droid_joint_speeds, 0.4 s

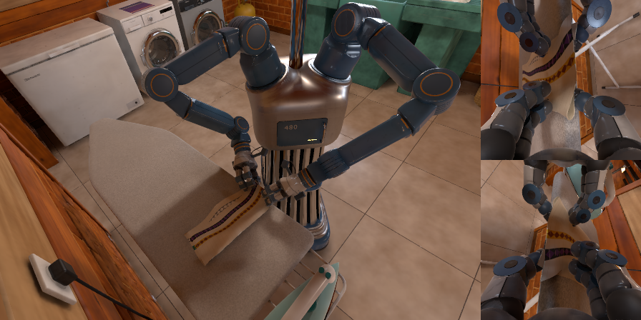R joints 57 75 9 135 -44 -76 -20, 378 -200 893, 90 18 -39, 43 -44 79, 23, tips 0 -24 115, 15 22 117, -15 21 118. L joints 29 91 40 99 -75 3 -12, 440 -136 893, 12 -84 -53, -44 44 -79, 22, tips 0 22 116, 15 -22 118, -15 -23 118. Torso joints 313. Camera 911 -173 1586, -68 -7 -73, 1 100 -10

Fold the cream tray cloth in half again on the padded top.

[0.00, 0.03, -0.01, 0.00, -0.01, -0.02, -0.02, 0.91, 0.000, 0.017, 0.002, 0.000, -0.014, 0.001, 0.000, -0.011, 0.001, 0.00, -0.02, -0.03, 0.02, 0.03, -0.03, -0.03, 0.93, 0.000, -0.014, -0.001, 0.000, 0.015, 0.001, 0.000, 0.013, 0.001, 0.000]
